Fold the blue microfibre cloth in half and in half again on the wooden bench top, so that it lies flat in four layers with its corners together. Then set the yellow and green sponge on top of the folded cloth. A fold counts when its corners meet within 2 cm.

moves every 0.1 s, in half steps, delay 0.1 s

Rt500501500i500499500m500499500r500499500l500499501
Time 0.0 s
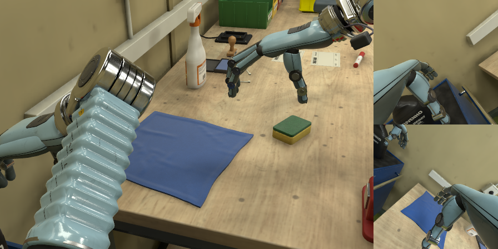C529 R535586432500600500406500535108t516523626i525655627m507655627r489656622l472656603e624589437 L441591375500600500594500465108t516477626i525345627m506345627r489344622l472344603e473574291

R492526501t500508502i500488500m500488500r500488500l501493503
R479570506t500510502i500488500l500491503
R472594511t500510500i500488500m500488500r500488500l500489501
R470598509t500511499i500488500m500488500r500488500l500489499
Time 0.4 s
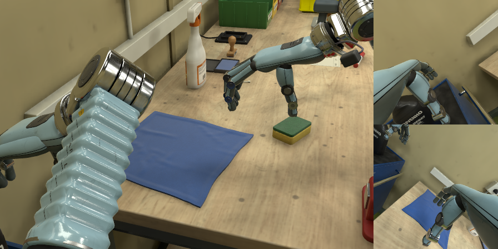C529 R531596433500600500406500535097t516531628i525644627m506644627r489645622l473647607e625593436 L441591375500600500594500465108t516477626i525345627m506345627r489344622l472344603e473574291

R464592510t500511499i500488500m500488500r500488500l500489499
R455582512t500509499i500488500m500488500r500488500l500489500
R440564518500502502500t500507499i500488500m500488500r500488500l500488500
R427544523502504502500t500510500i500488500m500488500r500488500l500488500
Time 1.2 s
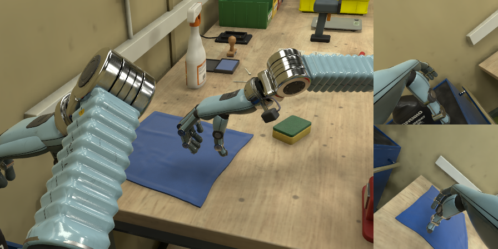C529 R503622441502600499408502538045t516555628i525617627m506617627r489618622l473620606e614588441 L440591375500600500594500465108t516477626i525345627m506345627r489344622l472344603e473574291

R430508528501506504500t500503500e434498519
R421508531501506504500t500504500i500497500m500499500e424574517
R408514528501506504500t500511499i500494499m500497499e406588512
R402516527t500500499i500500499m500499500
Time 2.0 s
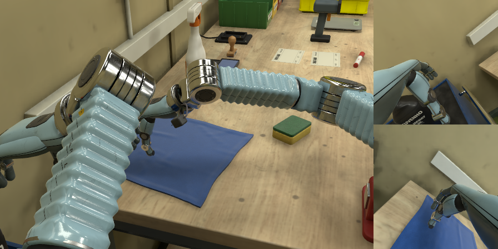C529 R465629454501600499411501545035t516564627i525615627m506615627r489616622l473619606e575599445 L441591375500600500594500465108t516477626i525345627m506345627r489344622l472344603e473574291

R403516529502506502500
R405516530502506502500
R410514528504506503500
R442506516
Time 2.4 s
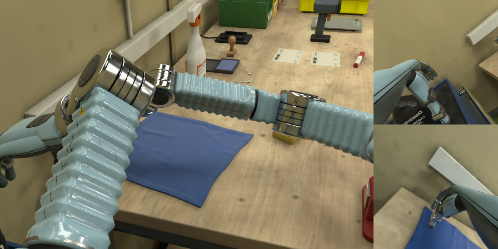C529 R444633461501600499412502548036t516563627i525615627m506615627r489616622l473619606e553602438 L441591375500600500594500465108t516477626i525345627m506345627r489344622l472344603e473574291

R481500505
R500498502
hold
L500500498
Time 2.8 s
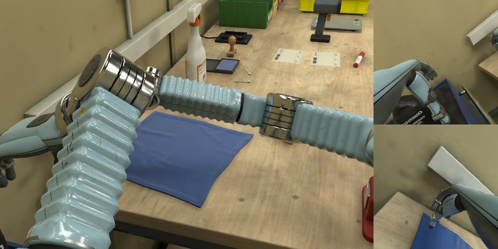C529 R439634462500600500413500549036t516563627i525615627m506615627r489616622l473619606e545602434 L441591375500600500594500465108t516477626i525345627m506345627r489344622l472344603e473574291

hold
hold
R500498500
hold
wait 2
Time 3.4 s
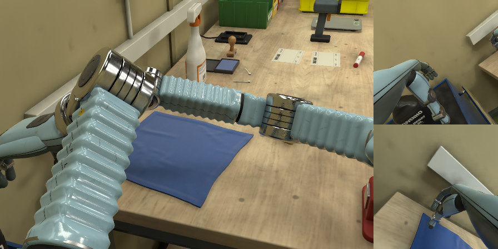C529 R438634462500600500413500549036t516563627i525615627m506615627r489616622l473619606e545602434 L441591375500600500594500465108t516477626i525345627m506345627r489344622l472344603e473574291

R484522507
R471546515500502500500
R478554510
R491548503 L500500500
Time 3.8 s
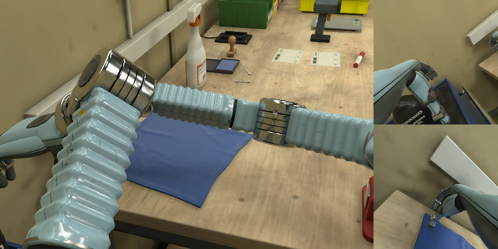C529 R434642464501600500413501550036t516563627i525615627m506615627r489616622l473619606e541604430 L440592375500600500594500465108t516477626i525345627m506345627r489344622l472344603e473574291

R500530498
R502510498
R502510500500500500500 L498500500
hold
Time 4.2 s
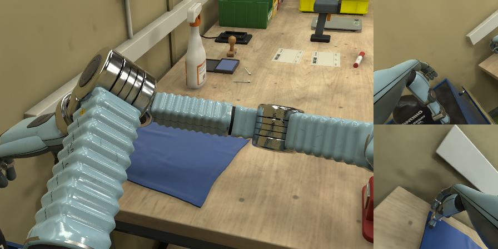C529 R434644464500600500413500550035t516564627i525615627m506615627r489616622l473619606e541605430 L441591375500600500594500465108t516477626i525345627m506345627r489344622l472344603e473574291

Rt501503499i500496500m500496500r500497500l500496500
R504508499t501503500i500498500m500499500r500494500l500494500
R507506497t500504499i500496500m500496500r500496500l500496500
R507504497t500504502i500495500m500495500r500496500l500496500
R509504496t500505500r500495500l500495500
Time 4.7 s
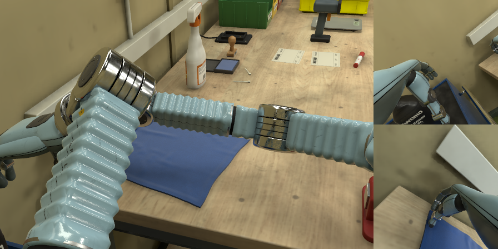C529 R435644464500600500413500550028t516567626i525612627m506612627r489611622l473614606e542606431 L441591375500600500594500465108t516477626i525345627m506345627r489344622l472344603e473574291

R509504496t500506499i500495500m500495500l500495500
R507508497i500495500m500495500r500495500l500495500
R507506497i500495500m500495500r500495500l500495500
R509504496i500495500m500495500r500495500l500495500
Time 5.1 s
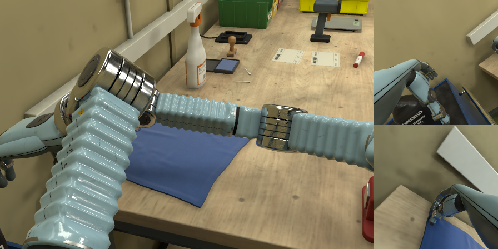C529 R436644463500600500413500550017t516573626i525606627m506606627r489606622l472609606e543606431 L441591375500600500594500465108t516477626i525345627m506345627r489344622l472344603e473574291

R509504496i500495500m500495500r500495500l500495500
R509506496i500495500m500495500r500495500l500495500
Rt500501500i500495500m500495500r500495500l500495500
R505502497t500503501i500495500m500495500r500495500l500495500
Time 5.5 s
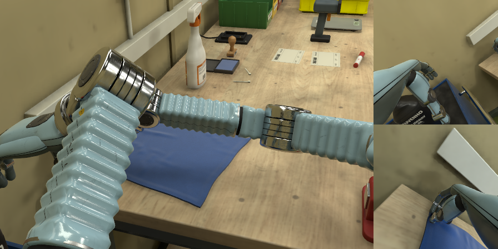C529 R438644462500600500413500550008t516576626i525600627m506600627r489600623l472602606e545607432 L441591375500600500594500465108t516477626i525345627m506345627r489344622l472344603e473574291

R512478492t500504501i500495500m500495500r500495500l500495500
R523452488i500495500m500495500r500495500l500495500e523480520
R536432480t501502499i500494500m500495500r500495500l500495500
R550428470t501503499i499494500m500495500
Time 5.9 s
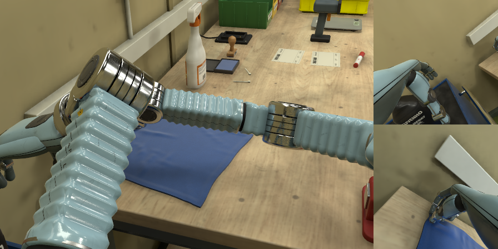C529 R440639461500600500413500550002t516577627i525595628m506596628r489593622l472596606e548605435 L440591375500600500594500465108t516477626i525345627m506345627r489344622l472344603e473574291

R564434463t501505498i499498499m500499499
R573442458t501512496i498495497m500498498
R581456454t502519493i498491496m499496497
R586470450t502522491i497488495m499493497
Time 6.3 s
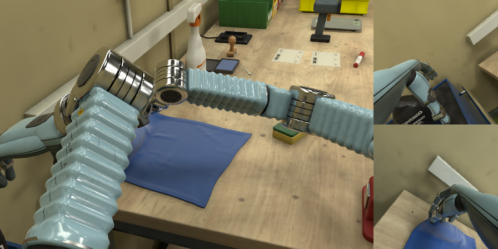C529 R454625453499600501413499550000t516577626i525594628m507595628r489590622l472593606e560601441 L441591375500600500594500465108t516477626i525345627m506345627r489344622l472344603e473574291

R586486449e570480519
R588498449t503519493e572478515
R588512449e575480512
R584524450
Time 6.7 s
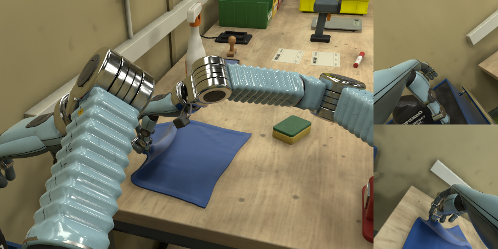C529 R473621442499600501413498550000t515580624i525593627m506595627r489590622l472592606e576597445 L441591375500600500594500465108t516477626i525345627m506345627r489344622l472344603e473574291

R578542453
R568550459
R541534475
R514512490
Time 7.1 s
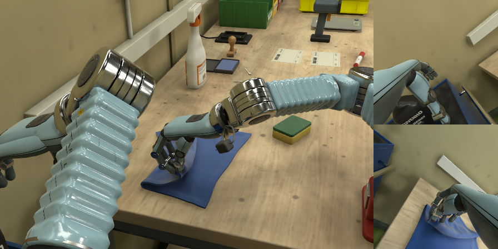C529 R490629432499600501413499550000t515580625i525593627m506595627r489590622l472592606e592595446 L441591375500600500594500465108t516477626i525345627m506345627r489344622l472344603e473575291

hold
hold
hold
hold
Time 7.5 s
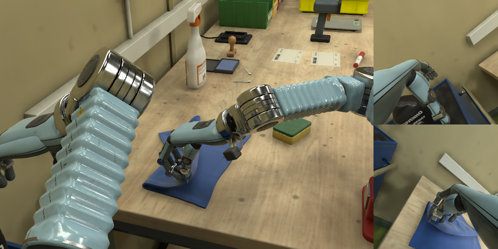C529 R491631431500600500413500550000t515580625i525593627m506595627r489590622l472592606e593595445 L441591375500600500594500465108t516477626i525345627m506345627r489344622l472344603e473575291

R502500500
hold
hold
R502500500
hold
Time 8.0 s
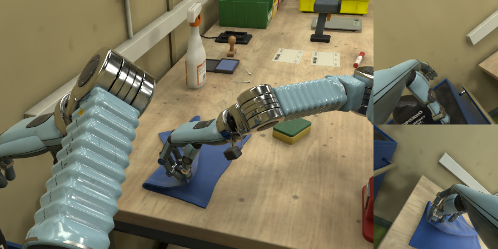C529 R492631431500600500413500550000t515580625i525593627m506595627r489590622l472592606e593595445 L441591375500600500594500465108t516477626i525345627m506345627r489344622l472344603e473575291

hold
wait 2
R507518493500496500500
R516536491500492500500
R520540491500492500500
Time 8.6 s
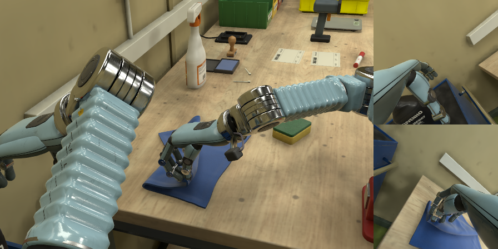C529 R492633430500600500413500549000t515580625i525593627m506595627r489590622l472592606e594595445 L441591375500600500594500465108t516477626i525345627m506345627r489344622l472344603e473574291

R518536491500492500500t502516495
R514522492500494500500t502510498i499494498m500497499r500505500l500505500
R512506492t501500501i500505500m500506500r500511500l499510501
R523500486t502497499i500513500m500511500r500514500l500514501
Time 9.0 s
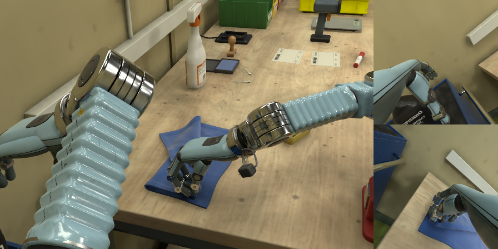C529 R496640429500600500410500544000t515579626i525593627m506595627r489591622l472593606e600596444 L441591375500600500594500465108t516477626i525345627m506345627r489344622l472344603e473575291

R536498478t501490501i500514500m500511500r500511500l500511500
R543494477t500486501i500511500m501509500r500508500l501509499
R540490481t500492503i500508500m500507500r500508500l501509499
R525482486t500492501i500508500m500508500r500510500l501510499e520462500
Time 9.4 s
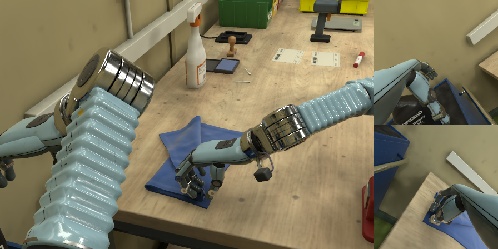C529 R503640425500600500410499543020t516572627i525608627m506608628r489606623l472608607e606593443 L441591375500600500594500465108t516477626i525345627m506345627r489344622l472344603e473575291

R511470496t500496500e500404498
R506466499t500496499i500503500m500503500l500504500e492352490
R504466499t500498499e495388485
R490466523t501500498e505466493
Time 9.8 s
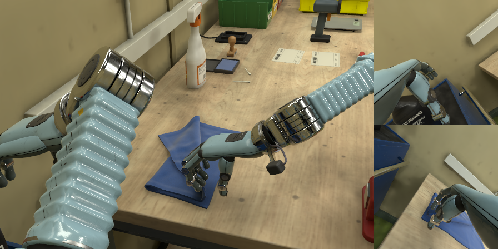C529 R507633423500600501410500543036t516562628i525615627m506615627r489615623l473618606e607568441 L440591375500600500594500465108t516477626i525345627m506345627r489344622l472344603e473574291

R469466559498496500500e507498497 L502502502
R458476578500494500500e494482497
R455490583500496500500
R452498587502496500500e445402476
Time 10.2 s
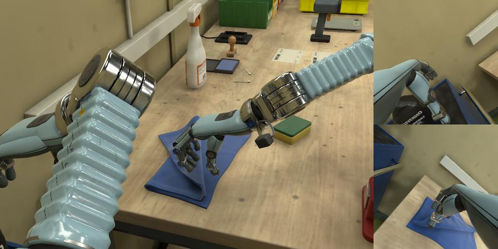C529 R501628434500600500409501541036t516562627i525615627m506615627r489615623l473619606e607566441 L441591375500600500594500465108t516477626i525345627m506345627r489344622l472344603e473575291

R453502591502496502500e426400468
R453508589502496502500
R455508590502496500500
R455508590502496500500
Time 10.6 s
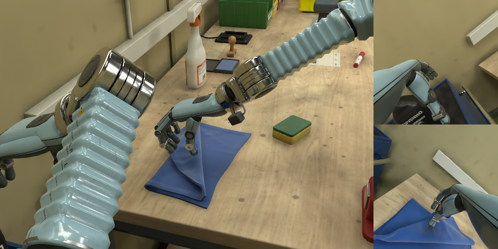C529 R490628453500600499407501538036t517563627i525615627m506615627r489616623l473619606e591545434 L441591375500600500594500465108t516477626i525345627m506345627r489344622l472344603e473574291

R454500587504496503500e374476453
R452498585504496503500e418530491
R453506589502496502500e455568524
R455508593502496502500e469588535
